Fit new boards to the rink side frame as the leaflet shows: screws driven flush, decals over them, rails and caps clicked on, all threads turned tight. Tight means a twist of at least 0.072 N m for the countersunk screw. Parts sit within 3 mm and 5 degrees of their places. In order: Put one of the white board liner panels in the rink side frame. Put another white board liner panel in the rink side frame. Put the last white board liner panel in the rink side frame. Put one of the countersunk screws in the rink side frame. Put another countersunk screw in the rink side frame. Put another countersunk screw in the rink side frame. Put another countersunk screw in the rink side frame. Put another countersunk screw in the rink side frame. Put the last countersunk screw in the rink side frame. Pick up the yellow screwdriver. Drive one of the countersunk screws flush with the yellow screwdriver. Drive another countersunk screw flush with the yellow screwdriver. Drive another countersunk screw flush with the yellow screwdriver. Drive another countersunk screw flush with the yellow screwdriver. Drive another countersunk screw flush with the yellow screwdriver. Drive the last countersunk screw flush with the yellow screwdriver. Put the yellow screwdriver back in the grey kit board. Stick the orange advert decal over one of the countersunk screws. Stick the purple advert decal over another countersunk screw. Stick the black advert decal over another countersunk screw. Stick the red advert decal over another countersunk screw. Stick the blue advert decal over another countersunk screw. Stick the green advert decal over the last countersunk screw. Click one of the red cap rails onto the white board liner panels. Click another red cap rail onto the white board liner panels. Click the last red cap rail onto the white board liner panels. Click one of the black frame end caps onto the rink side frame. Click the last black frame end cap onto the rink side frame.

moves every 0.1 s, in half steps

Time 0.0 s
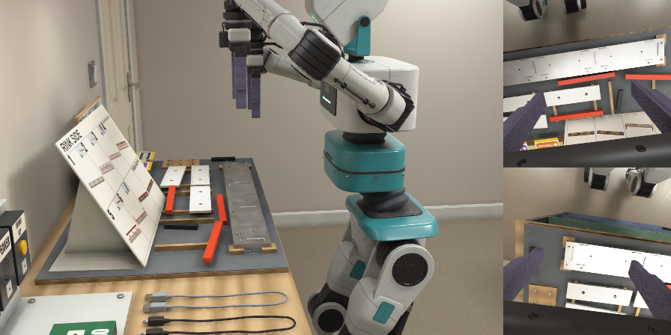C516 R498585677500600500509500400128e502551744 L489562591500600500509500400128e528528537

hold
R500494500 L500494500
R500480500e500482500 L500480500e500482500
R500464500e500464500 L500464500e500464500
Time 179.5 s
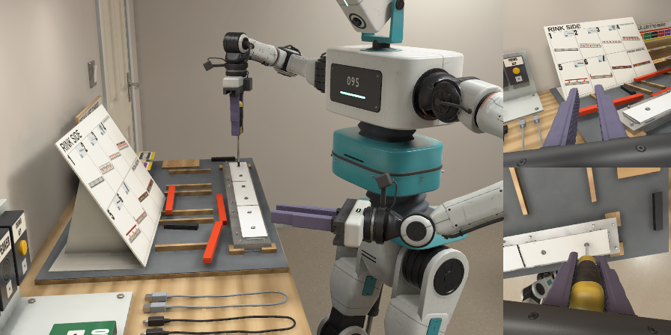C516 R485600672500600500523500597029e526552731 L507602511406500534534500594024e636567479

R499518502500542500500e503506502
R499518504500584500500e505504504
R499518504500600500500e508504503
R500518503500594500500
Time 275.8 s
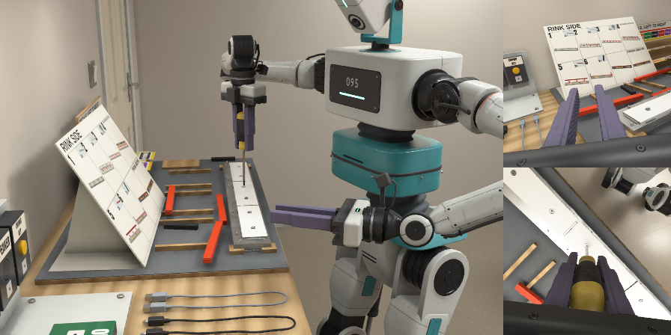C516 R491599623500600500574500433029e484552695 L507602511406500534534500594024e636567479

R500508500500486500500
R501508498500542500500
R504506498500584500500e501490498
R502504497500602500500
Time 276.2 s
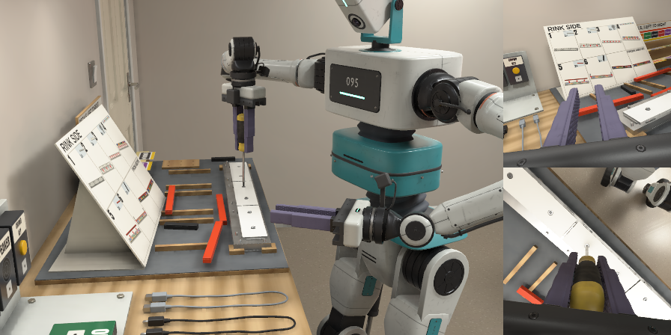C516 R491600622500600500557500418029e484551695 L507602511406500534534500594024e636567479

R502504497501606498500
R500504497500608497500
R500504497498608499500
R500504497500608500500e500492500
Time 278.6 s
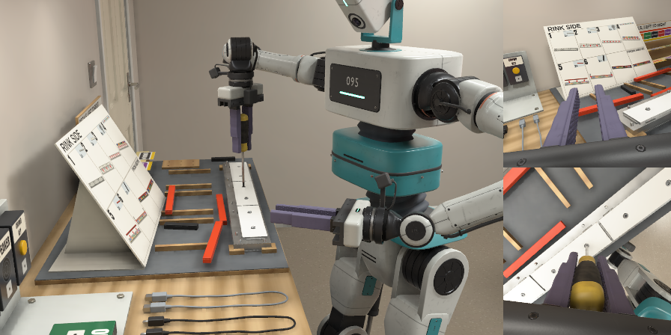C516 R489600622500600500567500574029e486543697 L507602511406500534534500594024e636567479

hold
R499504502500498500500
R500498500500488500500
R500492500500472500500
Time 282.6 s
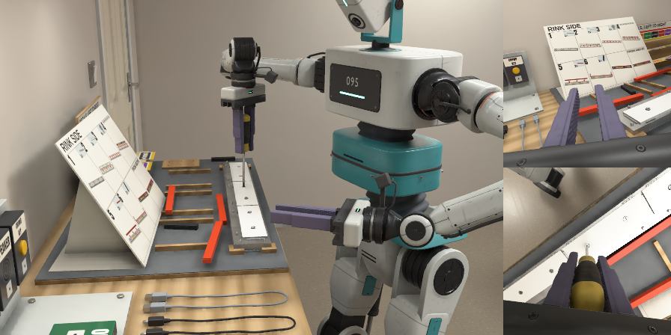C516 R491600621500600500429500430029e484550694 L507602511406500534534500594024e636567479

R497504498500608500500
R497504498500608500500
R496504499500608500500e502492504
R496504499500608500500
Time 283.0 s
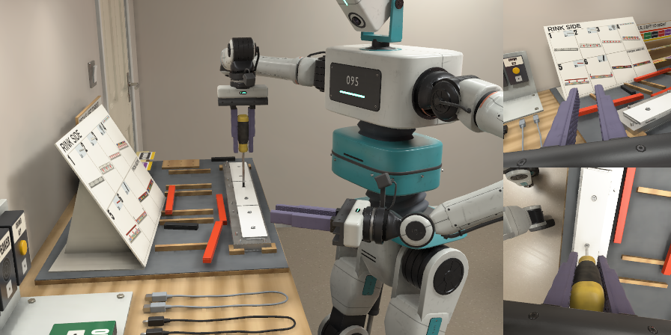C516 R490600621500600500400500502029e484548694 L507602511406500534534500594024e636567480

R496504502500608500500
R496504502500608500500
R498504503499610502500
R498504503500610500500e505488506
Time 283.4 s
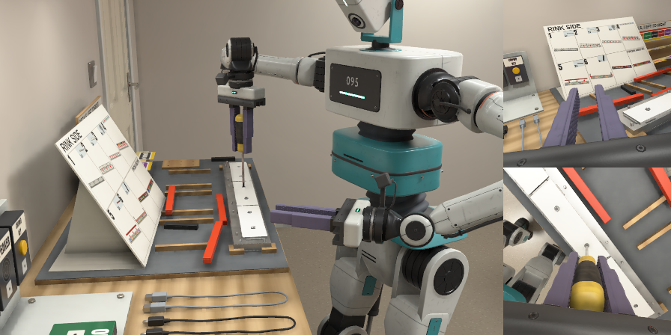C516 R489600621500600500432500573029e484547695 L507602511406500534534500594024e636567479

R498504503500608500500
R498504503500608500500
R499504504500608500500
R499504504500608500500
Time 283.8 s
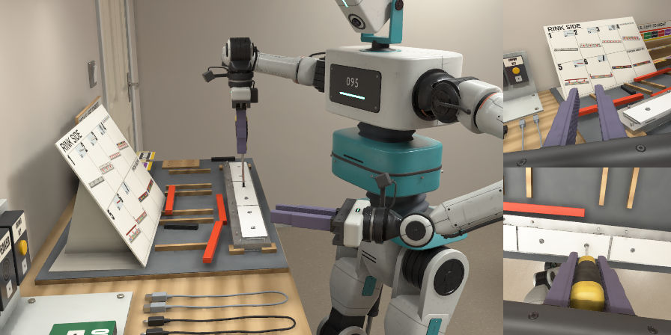C516 R489600622500600500506500600029e485545696 L507602511406500534534500594024e636567479

R502504504500608500500
R502504504502600501500e502492504
R500504503500564500500
hold
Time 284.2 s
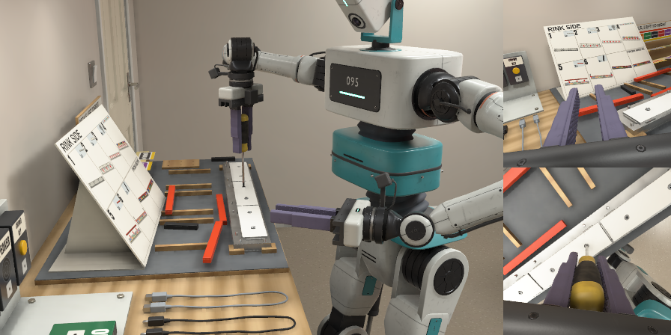C516 R489600622500600500566500575029e486544697 L507602511406500534534500594024e636567479

hold
hold
R500498500502490501500
R498492499502474501500
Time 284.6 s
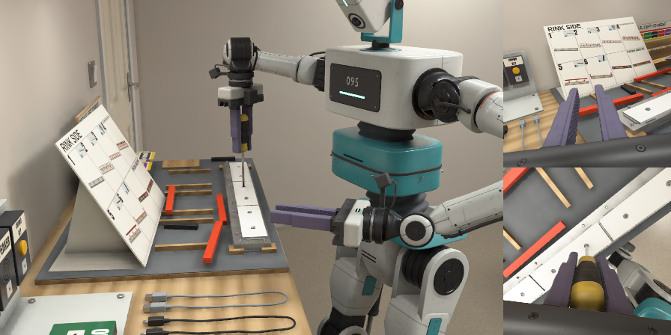C516 R489600622500600500565500576029e486544697 L507602511406500534534500594024e636567479

R498492499500442500500
R500496497500412500500
R500498497500400500500
R499500494500396500500e498498493
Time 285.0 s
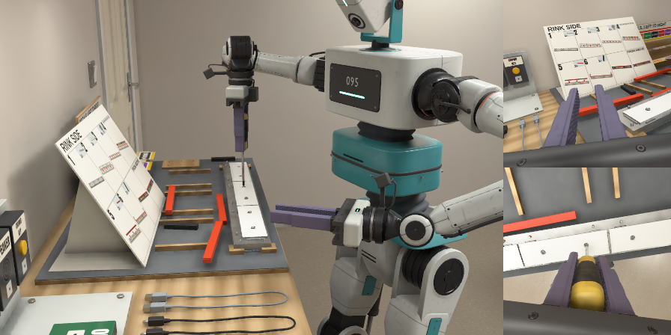C516 R489599622500600500522500598029e485545696 L507602511406500534534500594024e636567479

R501500496500396500500
R501500496500396500500
R502500497500396500500
R502500497500396500500
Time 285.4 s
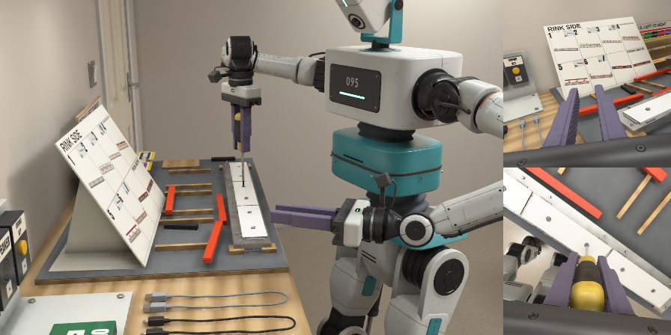C516 R489599621500600500439500579029e484546694 L507602511406500534534500594024e636567479

R504500498500396500500
R503500500500396500500e500500500
R503500500500396500500
R503498500500396500500
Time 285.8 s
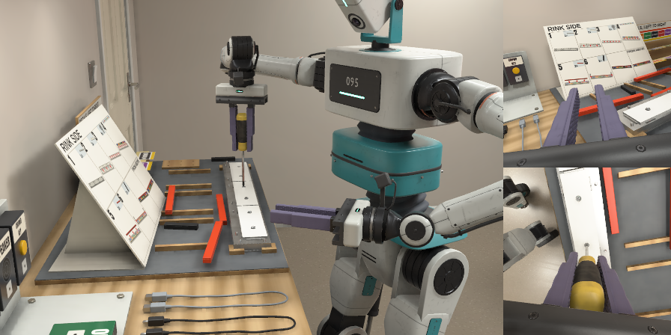C516 R490599621500600500401500513029e484547694 L507602511406500534534500594024e636567479

R504500501500396500500
R504500501500396500500
R503500502500396500500
R503500502500394500500
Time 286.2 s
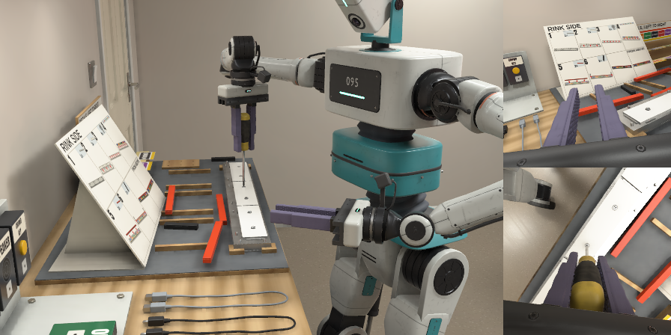C516 R491599621500600500415500447029e484549694 L507602511406500534534500594024e636567479

R502500504500396500500e502502504
R502500504500396500500
R500498503500396500500
R500500503502396501500
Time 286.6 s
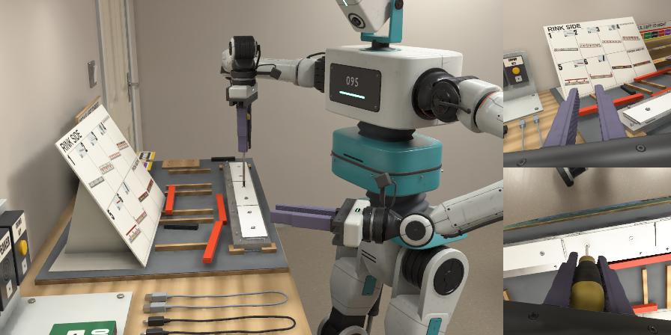C516 R491599622500600499487499401029e484551695 L507602511406500534534500594024e636567479

R499500504502396501500
R499500504500396500500e502504501
R499500504501396498500
R498500503500402500500
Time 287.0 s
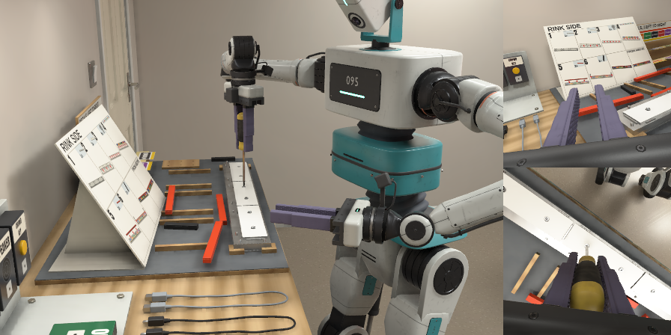C516 R491599623501600500561500421029e484552695 L507602511406500534534500594024e636567480

R497504500500438500500
R500510500502486501500
R501508498502542501500
R503506500500584500500e500492503 Le500502500
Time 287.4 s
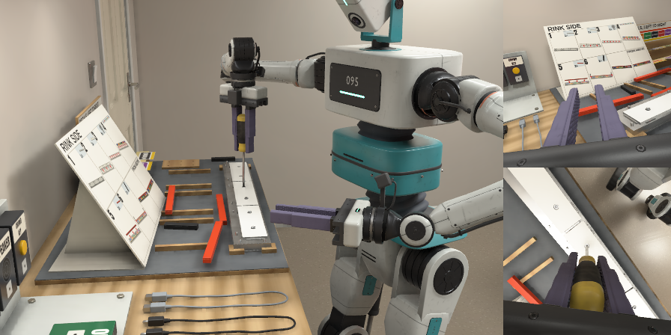C516 R491600622500600500571500430029e484553694 L507602511406500534534500594024e636567480

R501504498498604499500
R502504497500608500500
R501504496501608498500
R501504496500608500500
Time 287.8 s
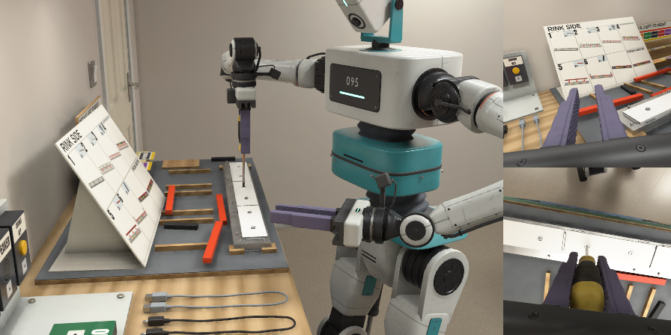C516 R491600622499600500511500401029e483552694 L507602511406500534534500594024e636567480

R500504497498608499500e503488502
R500504497498608499500 Le498498499
R498504496498608499500
R498504496500608500500
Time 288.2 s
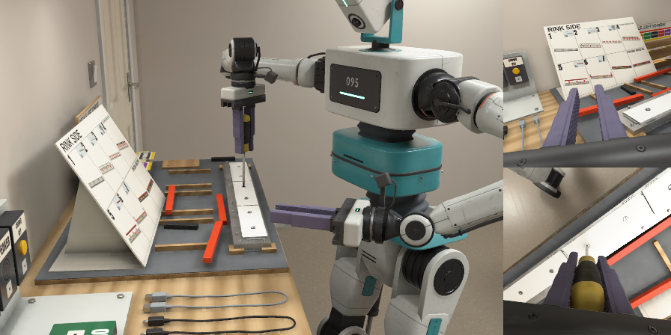C516 R491600621500600500429500429029e484550694 L507602511406500534534500594024e636567479

R497504498500608500500
R496504499500608500500
R496504499498610499500
R497504500500610500500
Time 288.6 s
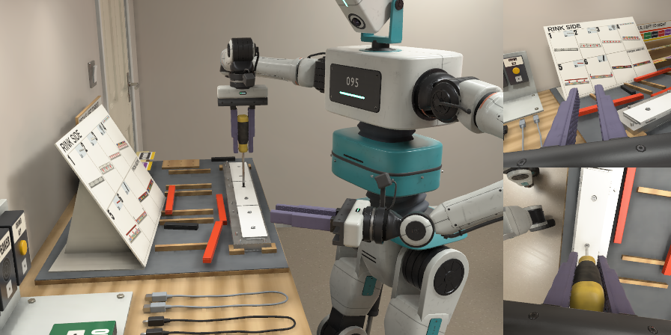C516 R490600621500600500400500502029e484549694 L507602511406500534534500594024e636567479

R497504500500608500500e503488502
R496504502500608500500
R496504502500608500500
R498504503500608500500
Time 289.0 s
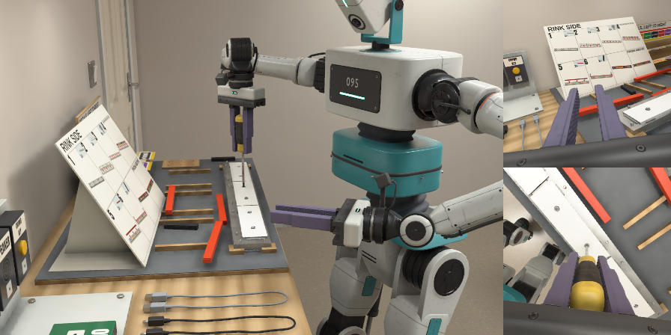C516 R489600621500600500432500573029e484547694 L507602511406500534534500594024e636567479

R498504503500608500500
R499504504500608500500
R499504504500610500500
R499504504500610500500e505488504
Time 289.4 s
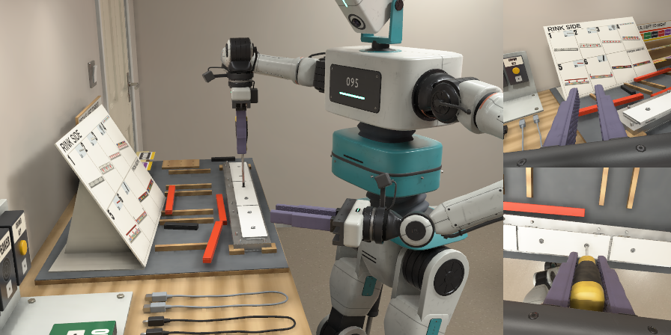C516 R489600622500600500506500600029e485547696 L507602511406500534534500594024e636567479

R502504504502608501500
R502504504502600501500
R500504503500564500500
R499504502501526498500
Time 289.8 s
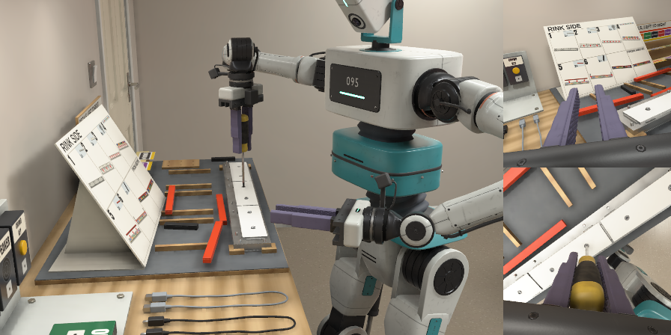C516 R489600622500600500563500578029e485545697 L507602511406500534534500594024e636567479

hold
hold
R500488500500496500500
R501476496500488500500
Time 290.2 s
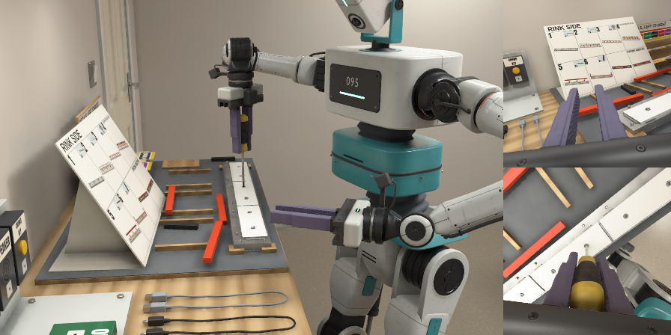C516 R489600622500600500566500575029e485545696 L507602511406500534534500594024e636567479

R501474488500472500500
R503488482500456500500
R502496477500442500500
R502496474500432500500
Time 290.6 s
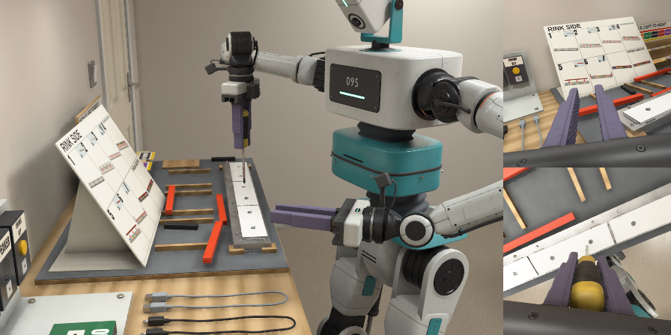C516 R490596619500600500539500592029e483544692 L507602511406500534534500594024e636567479

R503494472500426500500
R504494471500426500500e487496471
R504496471499426502500e490492470
R503496472499426502500
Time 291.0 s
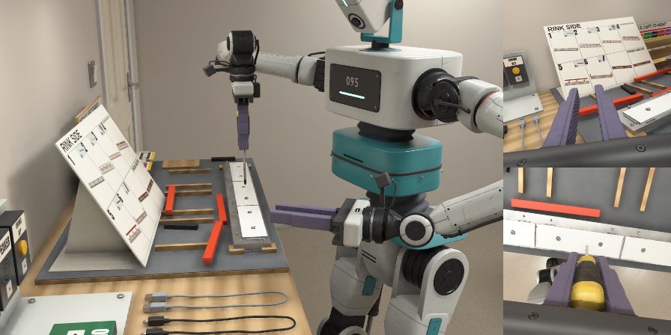C516 R491595613500600501485499599029e480543685 L507602511406500534534500594024e636567479

R503494472498426499500
R503494472498426499500
R504496471500426500500
R504494471500426500500
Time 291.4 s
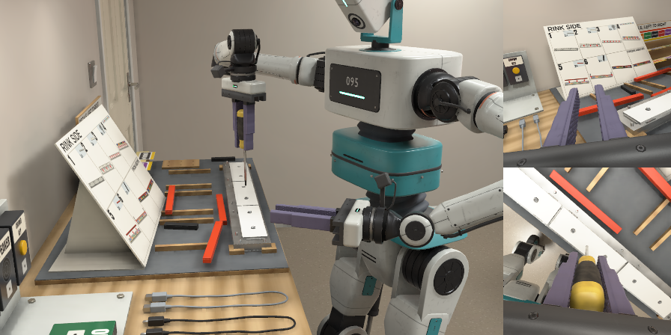C516 R491594606500600500434500575029e478544678 L507602511406500534534500594024e636567479

R503494472500424500500e494492471
R503494472500426500500e498476476
R504496474500430500500e497484478
R503496475499434502500
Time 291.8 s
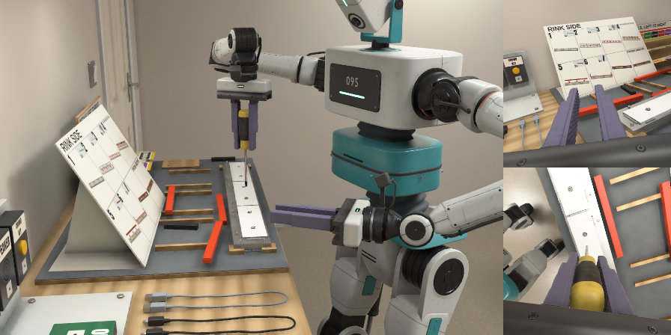C516 R492593601500600501407500536029e477541672 L507602511406500534534500594024e636567479

R501496478500444500500
R500496483500456500500
R501498488498470499500
R502498494498480499500
